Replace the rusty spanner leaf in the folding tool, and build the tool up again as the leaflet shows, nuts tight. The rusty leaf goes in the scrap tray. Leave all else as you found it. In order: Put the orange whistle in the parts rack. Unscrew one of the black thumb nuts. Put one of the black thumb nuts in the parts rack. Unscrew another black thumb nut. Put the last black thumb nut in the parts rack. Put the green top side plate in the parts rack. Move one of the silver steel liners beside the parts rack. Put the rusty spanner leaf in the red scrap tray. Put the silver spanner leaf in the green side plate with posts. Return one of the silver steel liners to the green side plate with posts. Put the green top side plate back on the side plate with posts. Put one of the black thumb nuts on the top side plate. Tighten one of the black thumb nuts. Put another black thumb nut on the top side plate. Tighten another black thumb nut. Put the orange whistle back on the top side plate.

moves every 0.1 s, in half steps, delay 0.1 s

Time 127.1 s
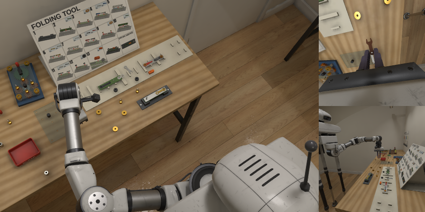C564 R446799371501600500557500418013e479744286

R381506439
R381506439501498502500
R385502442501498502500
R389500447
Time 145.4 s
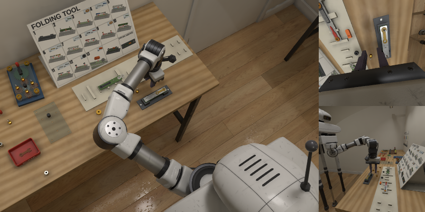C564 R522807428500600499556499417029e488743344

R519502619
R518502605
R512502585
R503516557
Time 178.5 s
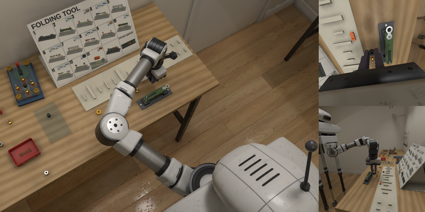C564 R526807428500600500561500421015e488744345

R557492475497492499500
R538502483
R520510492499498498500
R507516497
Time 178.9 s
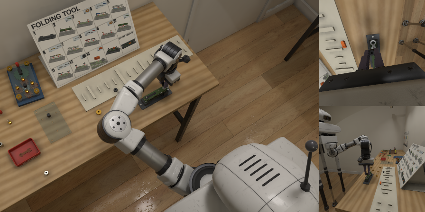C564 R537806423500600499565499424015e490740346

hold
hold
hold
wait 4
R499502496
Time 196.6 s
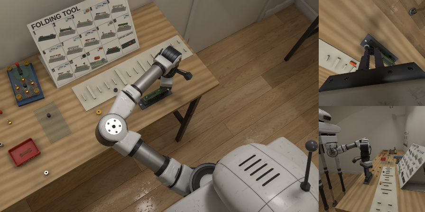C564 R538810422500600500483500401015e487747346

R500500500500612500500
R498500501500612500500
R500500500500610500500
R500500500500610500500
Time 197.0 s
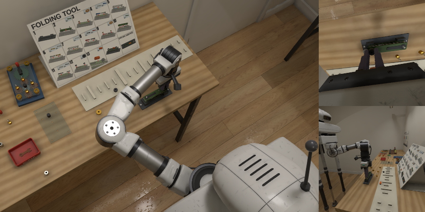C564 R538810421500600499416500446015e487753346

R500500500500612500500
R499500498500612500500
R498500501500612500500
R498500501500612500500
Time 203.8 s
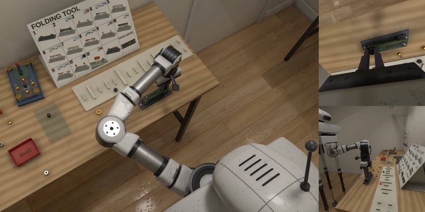C564 R538811421500600500410500456015e486754346

R500500500500610500500
R497500499500612500500
R497500499500612500500
R497500499500612500500e500520504
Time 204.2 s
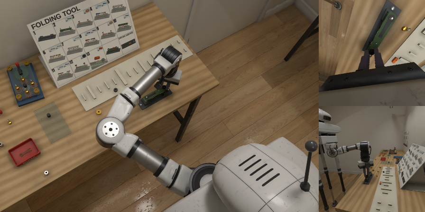C564 R538810421500600500407500536015e486757347

R497502499501610502500
R497502497501610502500
R497502497500612500500
R497502499498612501500
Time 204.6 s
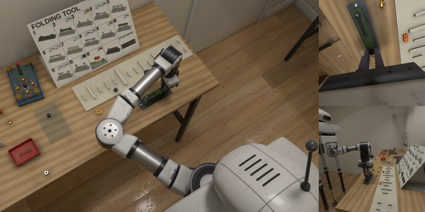C564 R537810421500600501464499593015e486760347

R496500500499610503500
R496500500501610502500
R496500500500612500500
R494500502500612500500e501512502
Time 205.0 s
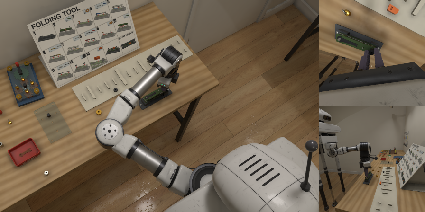C564 R537811421500600500545500589015e486762348

R494500502501610502500
R496502501503610501500
R496502501503612501500
R496502501501612502500
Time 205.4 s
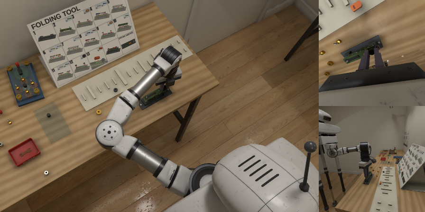C564 R537811421501600500599499516015e486765348

R496502501500604500514
R499502503500564500507
R499502503501522502500
hold
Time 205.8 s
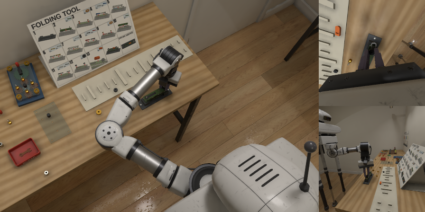C564 R537811422501600500591499459022e486766348

hold
hold
R500500500500492500500
R500500500500454500500
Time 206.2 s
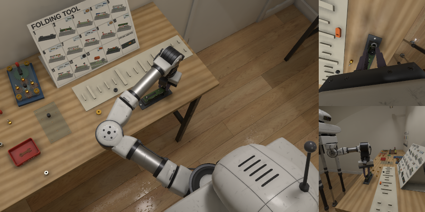C564 R537811422500600500590500457022e486766348

R500500500500412500500e501500502
R500498500500392500500
R502500499500390500500
R500502500500390500500
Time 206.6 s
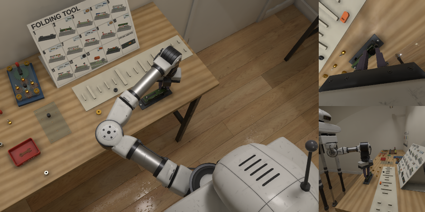C564 R537811422500600500599500510022e486765348

R500500500500388500500
R500500500500388500500
R500500500500388500500
R500500500500388500500e499496498
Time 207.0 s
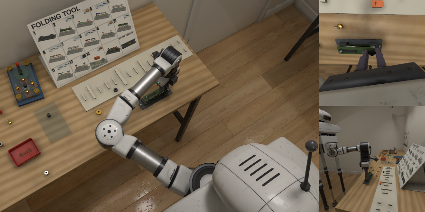C564 R537811421500600500551500586022e486762348

R500500500500388500500
R500500500500390500500
R501500502500390500500
R500500500500388500500
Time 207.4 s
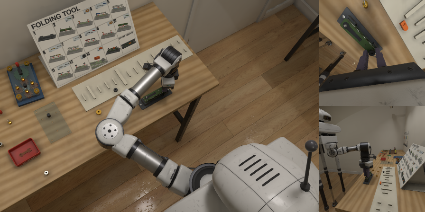C564 R537811421500600500480500598022e486761348

R500500500500388500500
R500500500500388500500e499494496
R500498500500390500500
R500498500500390500500
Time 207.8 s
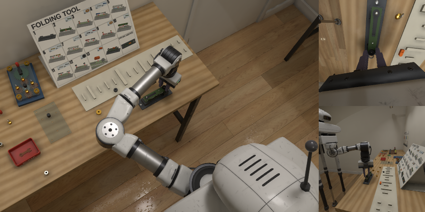C564 R537811421500600500414500551022e486758347

R500498500501388502500
R500500500501388502500
R500500500500388500500
R501500497500390500500e501488497
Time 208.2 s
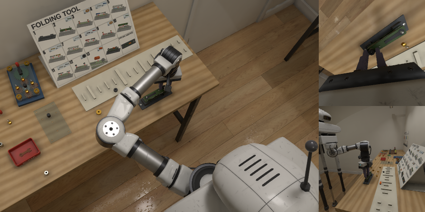C564 R538811421499600500408499461022e486754347

R500498500500390500500
R500500500500388500500
R500500500500388500500
R500500500500388500500
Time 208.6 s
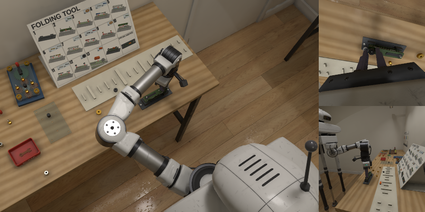C564 R538811421500600499458499409022e487751346

R498500501500396500500
R500500500500436500500e502492499
R500500500500478500500
hold
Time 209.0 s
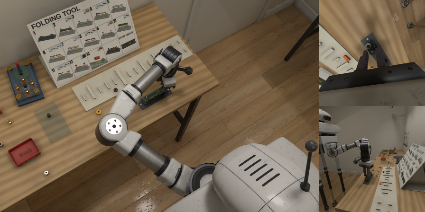C564 R537811422500600500525500403022e488747346

R500500500500500500478
hold
hold
hold
hold
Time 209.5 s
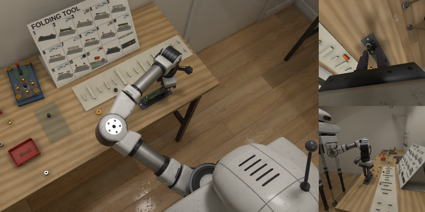C564 R537811422500600500527500404016e487748346

hold
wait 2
R500500500500540500500
R500500500500580500500
R500500500500596500500
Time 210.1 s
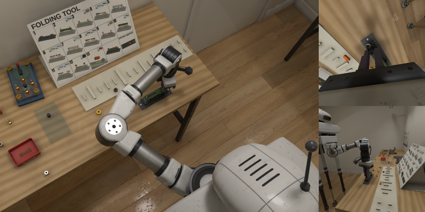C564 R538811422500600500516500401015e487748346

R499500498500596500500
R499500498500596500500
R500500500500596500500
R500500500500598500500
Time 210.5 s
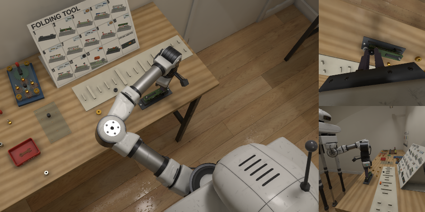C564 R538811421500600500439500421015e486753346

R500500500501598502500e497522503
R499500498501596502500
R499500498498596501500
R497500499498596501500
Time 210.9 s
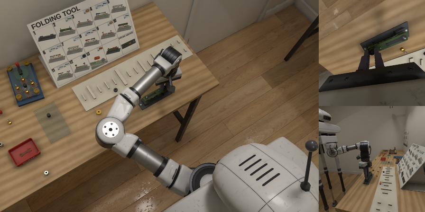C564 R538811421500600501402500481015e486756347

R498500501500590500500
R497502499500556500500
R499502498498520501500
hold
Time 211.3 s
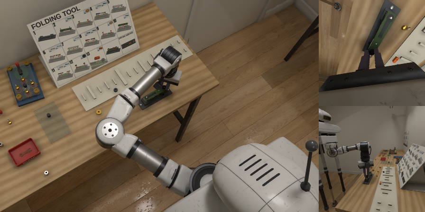C564 R538811421500600500405500531015e486758347

hold
R497502499500546500500
R497502499500592500500
R497502499500610500500
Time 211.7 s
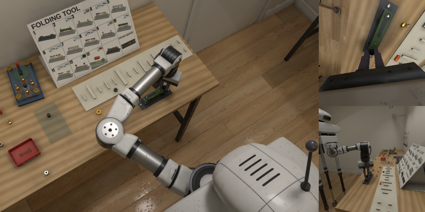C564 R538811421500600500411500545015e486758347

R498502501501610502500
R498502501501612502500
R498502501500612500500e498520501
R498502501500612500500
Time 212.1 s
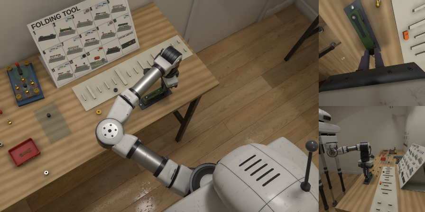C564 R537811420500600500473500596015e486761347

R498502501500604500500
R498502501500564500500
R496502501500524500500
hold
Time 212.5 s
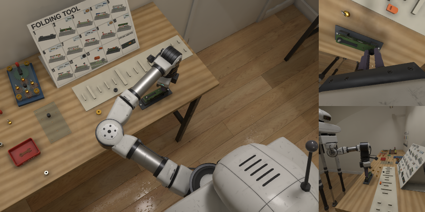C564 R537811421500600500540500592015e486763348

hold
hold
hold
R498502501503544501500
R498502501503592501500
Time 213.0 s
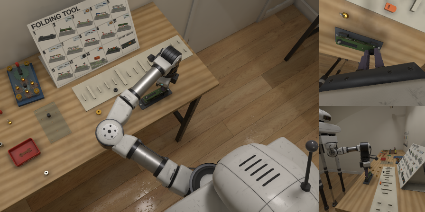C564 R537811421501600499543500590015e486763348

R498502501500610500500
R498502501500604500500
R498502501500566500500
R498502501500526500500
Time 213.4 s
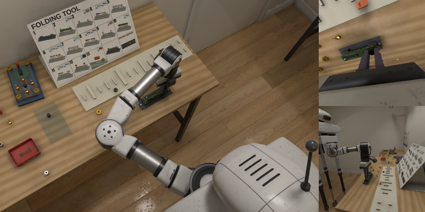C564 R537811421501600500594500535015e486764348

hold
hold
hold
hold
R498502501501546502500
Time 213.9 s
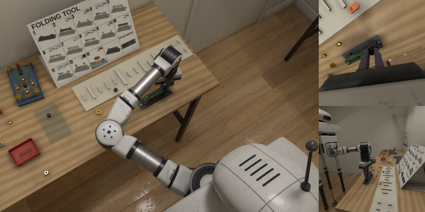C564 R537811421501600500595499530015e486764348

R498502501503584501500
R500502500500566500500
R500502500500526500500
hold
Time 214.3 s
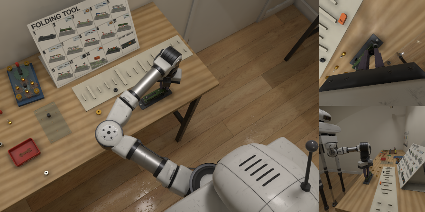C564 R537811421501600500600499491015e486765348

hold
R498502501500502500515
R498502501500502500507
hold
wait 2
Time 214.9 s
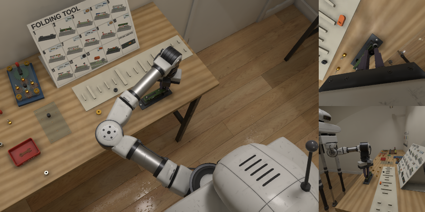C564 R537811421501600500599499489015e486765348

hold
hold
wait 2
R500490500e500500500
R497482499500496500505e500500500
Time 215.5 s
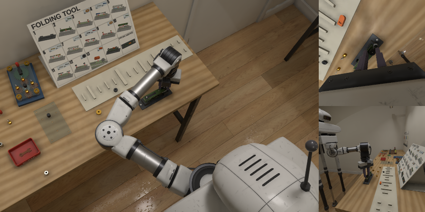C564 R537811421501600500599499488022e486765348

R488478498500480500500e499492496
R476482499500458500500e493466483
R460490501500432500500e493452477
R448496504500412500497
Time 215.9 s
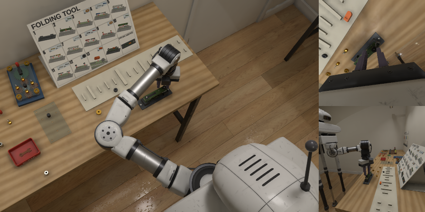C564 R533807421500600500599500511027e485759345

R441500504500404500500
R439500505500404500500
R441500502500404500500
R442500499500402500500
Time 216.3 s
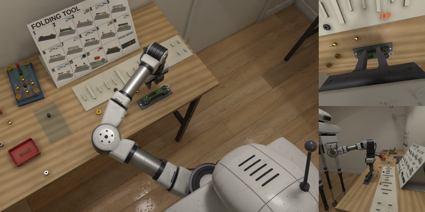C564 R522807422500600500574500567024e483757341

R444502499500402500500
R443500497500404500500
R445500496500404500500
R445500496500402500500
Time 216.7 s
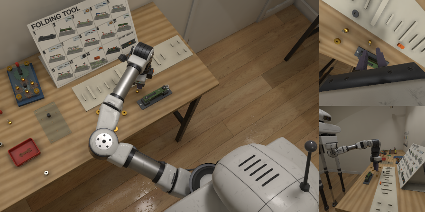C564 R510807421500600500511500599024e481755336

R443498497500402500500
R444496499500404500500
R444498499500404500500
R444502501498404501500
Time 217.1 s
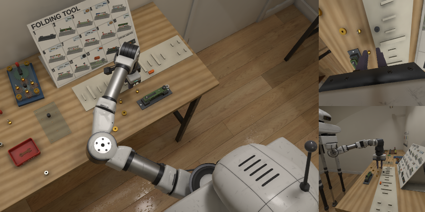C564 R496806420500600500434500576024e480752331

R451504500498410501500
R459508499501422502500
R472520500501452502500
R486532501500482500500e495520498
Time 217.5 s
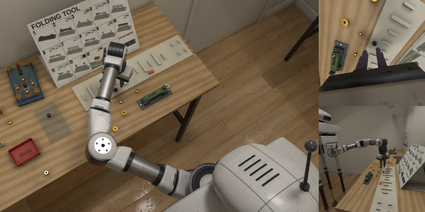C564 R487807420500600500404500528024e480751330

R494536500e494526502
R499528498
R501516497
hold
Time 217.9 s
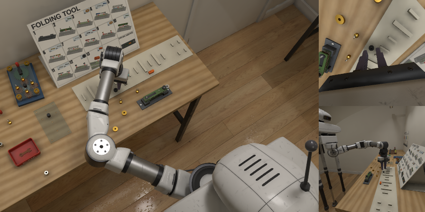C564 R486814420500600500402500520024e479755330

hold
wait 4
R500508500
R500516500
R502524499
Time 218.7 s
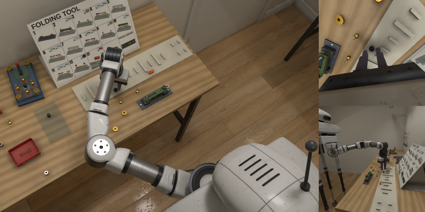C564 R486815420500600500402500520024e479755330

R502528499
R502524499
R503514501
R501506502
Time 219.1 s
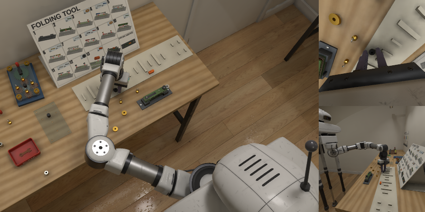C564 R486820420500600500402500520024e479758330

hold
hold
R500500500500500500476
hold
hold
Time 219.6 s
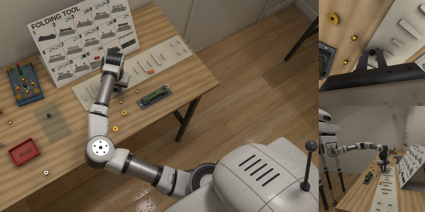C564 R486821420500600500402500520024e479758330

hold
hold
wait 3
R500490500
R500478500
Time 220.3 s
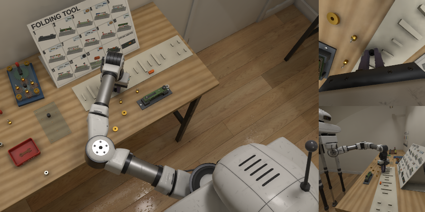C564 R486821420500600500402500520015e479758330

R504464499
R507454497500496500500
R512462493500476500500
R520476492500454500500
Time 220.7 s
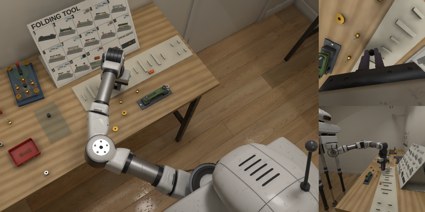C564 R487814420500600500402500519015e479754330

R530486490500430500500
R541490488500414500500
R544492485500408500500
R544494485500406500500
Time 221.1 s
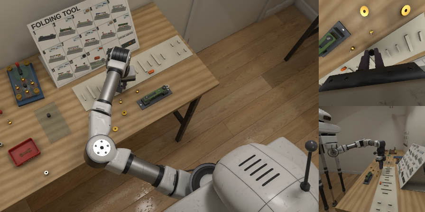C564 R494810417500600500407500463015e480748328

R541492484500406500500
R540492482499406498500
R543492483499404498500
R544494485500404500500
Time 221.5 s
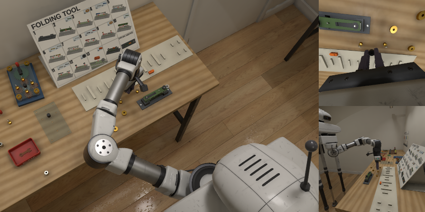C564 R502809415500600500446500416015e481743326

R544494487500406500500e502494499
R544490485499406498500e498506501
R544490485499406498500e503494501
R542492486498408501500e501498502
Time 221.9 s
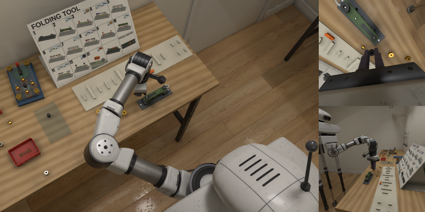C564 R512807412500600500514500401015e482741326

R534498489498428501500e500504504
R521508494500452500500
R509514496500476500500
R503516497500492500500
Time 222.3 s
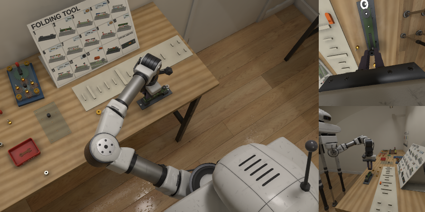C564 R519807409500600500564500423015e482740327

R499512498
hold
R500500500
hold
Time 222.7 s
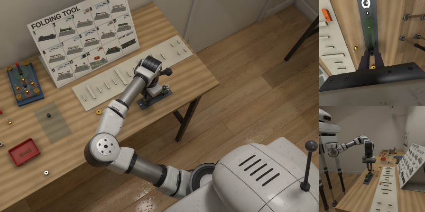C564 R519809409500600500565500424015e482740327

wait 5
R500502500
hold
R501502502
R501502502
R501502502
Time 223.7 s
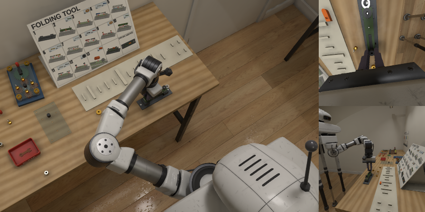C564 R519809409500600500565500424015e482740327

R499500503
R496500501
R497502499
R499504498
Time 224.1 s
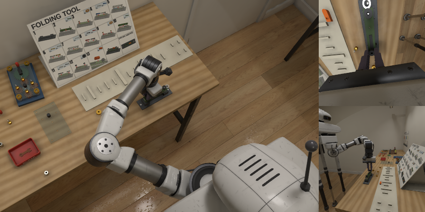C564 R519810409500600500565500424015e482741327

R500506500
hold
hold
hold
